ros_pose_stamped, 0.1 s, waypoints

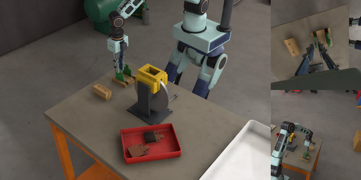R 545 -77 908, 0 -1 -100, -99 -10 0, 20. Camera 1369 983 1839, -51 -58 -63, -74 67 -2
pose: {position: {x: 0.5452, y: -0.0768, z: 0.9078}, orientation: {x: 0.743, y: -0.670, z: 0.002, w: 0.004}}
gripper: {position: 0.0200}

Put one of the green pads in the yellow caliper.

pose: {position: {x: 0.5452, y: -0.0770, z: 0.8960}, orientation: {x: 0.743, y: -0.670, z: 0.001, w: 0.006}}
